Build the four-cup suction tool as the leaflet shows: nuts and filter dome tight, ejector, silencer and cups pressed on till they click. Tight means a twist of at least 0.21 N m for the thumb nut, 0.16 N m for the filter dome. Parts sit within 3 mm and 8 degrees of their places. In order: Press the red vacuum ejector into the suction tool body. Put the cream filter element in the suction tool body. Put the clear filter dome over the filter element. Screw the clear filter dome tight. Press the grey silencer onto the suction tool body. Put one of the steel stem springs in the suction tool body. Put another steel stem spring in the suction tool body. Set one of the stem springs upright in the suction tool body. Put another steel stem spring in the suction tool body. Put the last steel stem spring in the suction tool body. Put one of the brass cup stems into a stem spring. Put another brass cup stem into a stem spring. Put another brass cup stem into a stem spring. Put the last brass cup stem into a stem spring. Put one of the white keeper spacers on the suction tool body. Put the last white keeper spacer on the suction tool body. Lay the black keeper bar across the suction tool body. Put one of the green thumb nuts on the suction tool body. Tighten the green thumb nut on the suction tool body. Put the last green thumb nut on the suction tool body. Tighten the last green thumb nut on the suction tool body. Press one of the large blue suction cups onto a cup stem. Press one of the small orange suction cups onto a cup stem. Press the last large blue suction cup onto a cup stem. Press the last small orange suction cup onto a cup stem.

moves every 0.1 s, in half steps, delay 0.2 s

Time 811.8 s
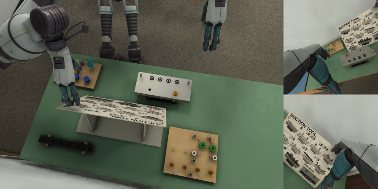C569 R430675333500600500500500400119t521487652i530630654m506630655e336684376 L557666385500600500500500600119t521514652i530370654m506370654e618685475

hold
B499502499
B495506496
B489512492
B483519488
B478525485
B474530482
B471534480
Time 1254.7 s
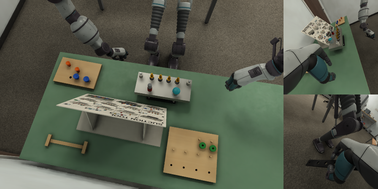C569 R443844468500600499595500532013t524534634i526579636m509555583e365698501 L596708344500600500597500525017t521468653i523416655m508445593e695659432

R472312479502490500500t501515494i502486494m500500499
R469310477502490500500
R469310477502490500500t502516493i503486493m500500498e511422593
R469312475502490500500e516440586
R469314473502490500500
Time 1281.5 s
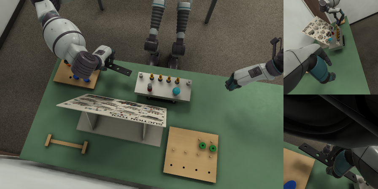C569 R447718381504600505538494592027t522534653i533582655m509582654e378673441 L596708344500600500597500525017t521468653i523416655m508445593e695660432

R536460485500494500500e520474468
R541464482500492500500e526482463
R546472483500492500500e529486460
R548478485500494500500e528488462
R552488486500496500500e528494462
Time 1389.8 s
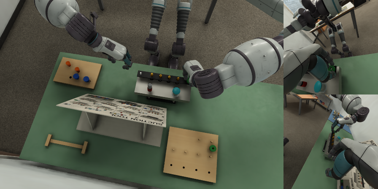C569 R465705374500600500594500465040t522528653i534589654m509588655e368660466 L548713355500600500526501403018t523462653i533423654m509425654e646649380

L503500504500516500500
L502500502500522498500
L500500502500526498500t494478492i499511497m500505498
L500500502500526498500e479504488
L502500502500526498500
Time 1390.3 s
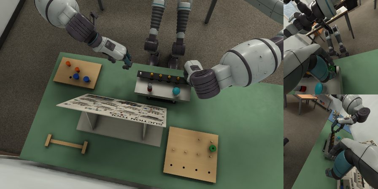C569 R465705374500600500594500465040t522528653i534589654m509588655e368660466 L548713355499600501512501401018t523462653i534423654m508425654e643648378

L503500504500524498500
L503500504500520498500
L503500504500516498500
L503500504500512498500
Lt492479492
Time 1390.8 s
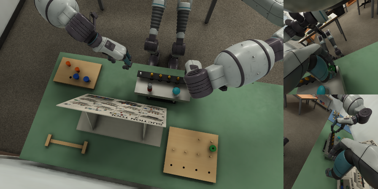C569 R465705374500600500594500465040t522528653i534589654m509588655e368660466 L548713354499600501495501400017t523462653i534423654m508426654e639649376

hold
hold
L503500504500506498500
L503500504500508498500
L503500504500512498500
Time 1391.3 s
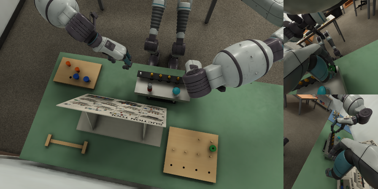C569 R465705374500600500594500465040t522528653i534589654m509588655e368660466 L548713355500600501492501400017t522462653i534423654m508426654e638649376

L503500504498516500500
L503500504498520500500
L503500504500524498500
L505500503500526498500
L505500503500526498500
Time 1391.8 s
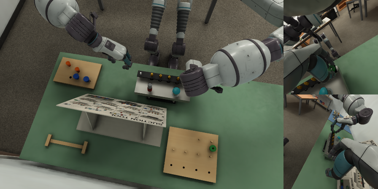C569 R465705374500600500594500465040t522528653i534589654m509588655e368660466 L547713355499600501480501402017t522462653i534423654m508426654e636648375

L505500503500522498500
L504500501500520498500t492478492m501503498
L502500502500516498500
L505498503498512498500
hold
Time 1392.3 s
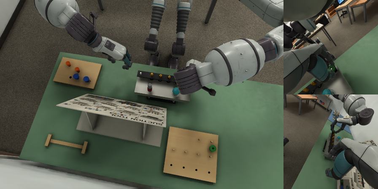C569 R465705374500600500594500465040t522528653i534589654m509588655e368660466 L547713355499600501464501407018t522462653i534423655m508426653e633648374

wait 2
Lt495489497i499506498m501502500
Lt500499500i500501500m500500501
Lt500501500i500499500m500499500
hold
Lt498500499i500499499m500498499
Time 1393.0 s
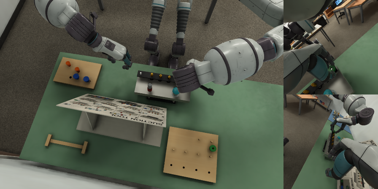C569 R465705374500600500594500465040t522528653i534589654m509588655e368660466 L547713355500600501462500408020t524465653i534422655m508426654e633648374

Li500498500m500498500
Lt498502499i500495500m500495500
hold
Lm500496500
Lm500499500
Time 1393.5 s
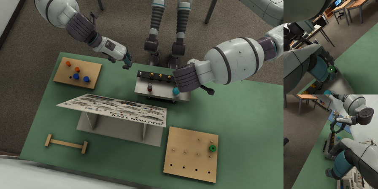C569 R465705374500600500594500465040t522528653i534589654m509588655e368660466 L548713355500600500461500408028t522467652i534418654m508420653e633648374

Lm500498500
Lt500500501m501498501
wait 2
Li499500500m500499500
Lm500499500
L500496500500494500500
L500492500500486500500
L500488500500478500500e513500506
L500486500502470500500e518504507
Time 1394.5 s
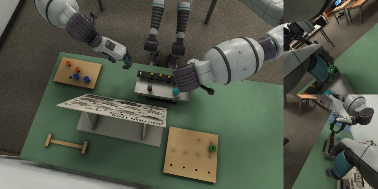C569 R465705374500600500594500465040t522528653i534589654m509588655e368660466 L548713355500600500464500407031t522468653i533417654m509416654e634647374

L500486500502464500500
L500488500500458500500
L500492500500454500500
L500496500500450502500
L502500500500442502500
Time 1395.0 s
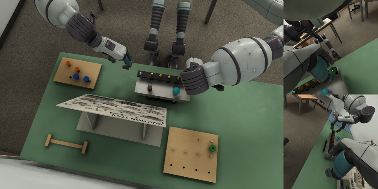C569 R465705374500600500594500465040t522528653i534589654m509588655e368660466 L548710355501600500492500400031t522468653i533417654m509416654e639647377

L502500500500434502500
L502500500500430500500e560504536
L500500500500428500500e562506539
L500500500498428502500e565508543
L502498500498428502500
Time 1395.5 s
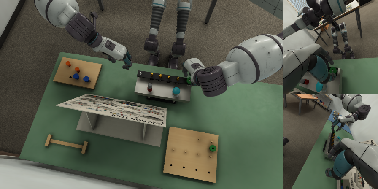C569 R465705374500600500594500465040t522528653i534589654m509588655e368660466 L548710355501600501545500411031t522468653i533417654m509416654e652647384

L502498502498428502500
L502500502500428502500
L500500500498428502500
L500500500498428502500
L500498500498428502500
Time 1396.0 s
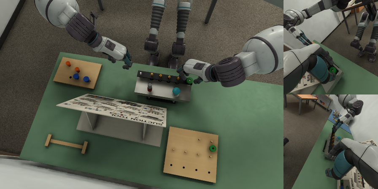C569 R465705375500600500594500465040t522528653i534589654m509588655e368660466 L548709355501600501589500454031t522468653i533417654m509416654e666646396

L500498502498428502500
L500500502498428500500e533478545
L500500502498428500500
L500500500498430500500
L498498500498434500500
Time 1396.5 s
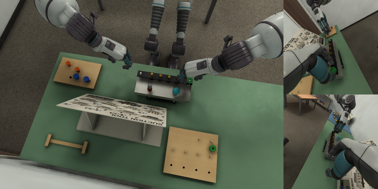C569 R465705375500600500594500465040t522528653i534589654m509588655e368660466 L548709355501600501599499515031t522468653i533417654m509416654e674640406

L498500502498436500500e499462518
L498500502496434501500e494466509
L500500500498438498500e486470501
L500500500498444498500
L500502500498450498500
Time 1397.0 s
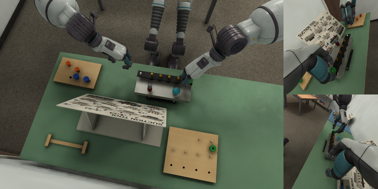C569 R465705374500600500594500465040t522528653i534589654m509588655e368659466 L548709355499600501574500567031t522468653i533417654m509416654e673631410

L500504498498454498500
L500510500498460498500
L500514500498464498500
L500514500500470498500
L500512500500478498500
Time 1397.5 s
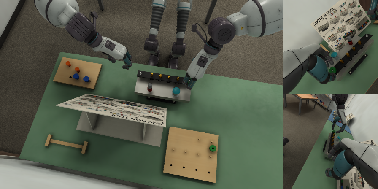C569 R465705374500600500594500465040t522528653i534589654m509588655e368660466 L548711355499600501542500591031t522468653i533417654m509416654e667626407

L500510500500486498500
L500508502500492498500
hold
hold
Li500499500
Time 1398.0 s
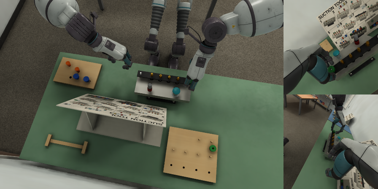C569 R465705374500600500594500465040t522528653i534589654m509588655e368660466 L548713355500600501528499596031t522468653i533417654m509416654e664624404

Lt500496500i500503500m500504500
Lt500495500i500504500m500505500
Lm500505500
Lt499496500i500504500m500505500
Lt500501500i500504500m501500500
Li500504500
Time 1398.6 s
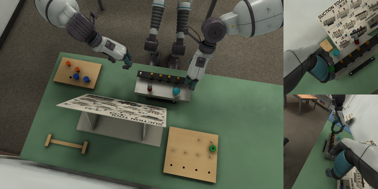C569 R465705374500600500594500465040t522528653i534589654m509588655e368660466 L548713355500600501528499596024t522464653i533420654m509420655e664624404

L500502500t500498499i500499500m500502499
Lt501487497i499503499m499507498
Lt501480495i499508498m499510497
Li499509497
hold
Lm500509496
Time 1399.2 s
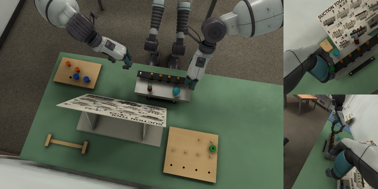C569 R465705375500600500594500465040t522528653i534589654m509588655e368660466 L548714355500600501528499596020t522463653i533423655m509422655e664624404

L500500500500502500500
L500500500500506500500
L500500500500510500500e513514504
L500500500500516500500t501481494e515516505
L500500500500520500500t501478493i498509497m499510496
L500500500500522500500t500476492i498510497m499512496
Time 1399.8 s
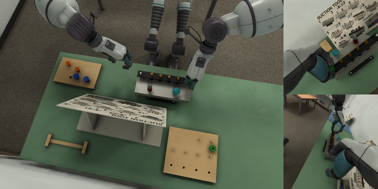C569 R465705374500600500594500465040t522528653i534589654m509588655e368660466 L548714355501600501534499594019t523463653i534423654m509422654e665626405

L500500498500524502500t499475491i498512496m499512495
L500500498500524502500t499475492
L500500500500524502500t498475492
L498500500500524500500
L498500500500524500500t495475491
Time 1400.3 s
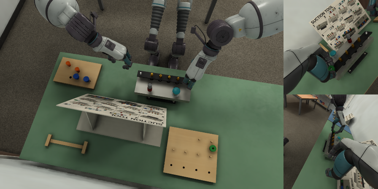C569 R465705375500600500594500465040t522528653i534589654m509588655e368660466 L548714355500600501551499586018t526462653i533423654m508424654e669628407

L498500500500524500500
L498500500500522502500
L498500500500520502500t492476491m500509496
L498500500500514500500
L498500500500510500500
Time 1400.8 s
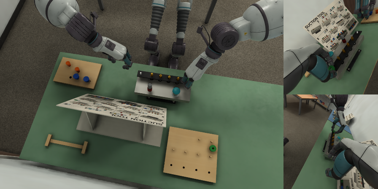C569 R465705374500600500594500465040t522528653i534589654m509588655e368660466 L548714355500600501566500575018t528462653i533422654m508425654e672630409

Lt490476491
hold
Lt489476491
hold
Lt492477492i499512496
Lt494489497i500506499m500504499
Lt501500500i499500500m500501500
Lt500501500i499499500m500499500
Li499499500
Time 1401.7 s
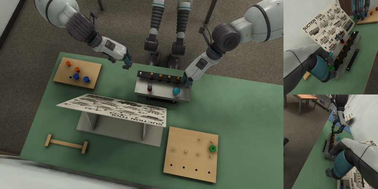C569 R465705374500600500594500465040t522528653i534589654m509588655e368660466 L548713355500600501568500573018t528462653i534423654m508424654e672630409

L500500500500502500500t499500500i500499500m500499500
Lt499501500i500498500m500498500
Lt498505500i500494500m500493500
Lt495506500i500494500m501491500
Lt493505499m501493500
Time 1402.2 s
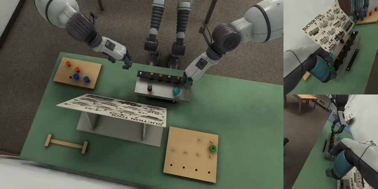C569 R465705374500600500594500465040t522528653i534589654m509588655e368660466 L548713355500600500569500572023t529465653i533420654m508422654e672630409

Lt495502500m501497500
Lt497500500
hold
hold
L500492500
L500482500
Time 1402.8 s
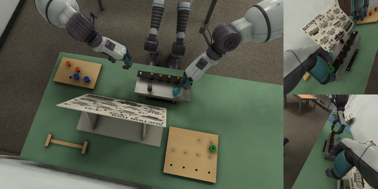C569 R465705374500600500594500465040t522528653i534589654m509588655e368660466 L548713355500600500569500572035t522470653i533415655m509414654e672630409

L500478500
L500478502t500501500i500499500
L502476500m500499500
L503474495t500502500i500498500m500498500
L507468482500504500500t500503500i500497500m500497500e505500505
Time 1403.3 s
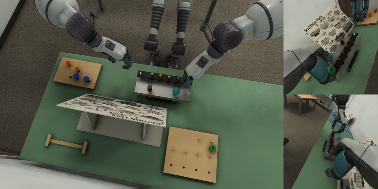C569 R465705374500600500594500465040t522528653i534589654m509588655e368660466 L548709355500600500569500572035t522470653i533414655m509414654e673628411

L513464469500508500500e507504505
L523476449500514500500e506512501
L528494434500518500500e503520493
L529506425500520500500e499524486
L526506424500520500500e494524481
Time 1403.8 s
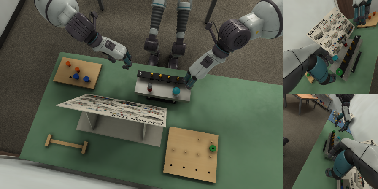C569 R465705375500600500594500465040t522528653i534589654m509588655e368659466 L551702348500600500574500567041t521473653i533411655m509411654e674630412

L527506428500520500500
L527504430500520500500
L527506428500520500500
L525512426500520500500
L523516427500518500500
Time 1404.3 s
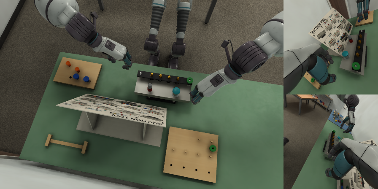C569 R465705374500600500594500465040t522528653i534589654m509588655e368660466 L558704329500600501585499553041t521473653i533411655m509411654e672636406

L522518431498518500500
L522522431498518500500
L522526431500516500500
L519528429500516500500
L517526430500516500500
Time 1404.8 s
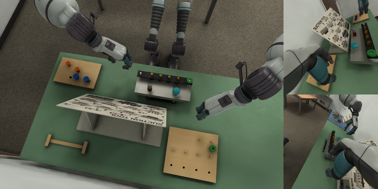C569 R465705375500600500594500465040t522528653i534589654m509588655e368660466 L564708311500600501592500538041t521473653i533411655m509411654e666642397

L519526429498516500500
L519524429498516500500
L519524429500516498500
L520526431500516498500
L514526442500514498500
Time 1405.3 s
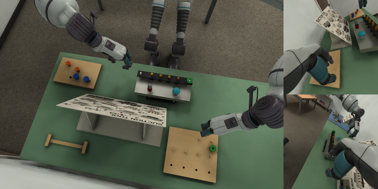C569 R465705374500600500594500465040t522528653i534589654m509588655e368660466 L569714294499600501597501524041t521473653i533411655m509411654e656649387

L511528459500510500500
L505526473
L505528481
L501530486498500498500
L498532488
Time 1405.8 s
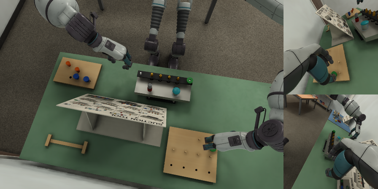C569 R465705374500600500594500465040t522528653i534589654m509588655e368660466 L572721282499600501599500516041t521473653i533411655m509411654e648655380

L498530490
L500526492
L501514494
L500506498
hold
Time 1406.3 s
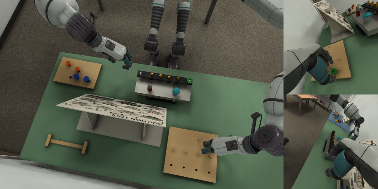C569 R465705374500600500594500465040t522528653i534589654m509588655e368660466 L572728279500600501599500516041t521473653i533411655m509411654e646658378

hold
L500504500
L500508500
L500510500
L502512502
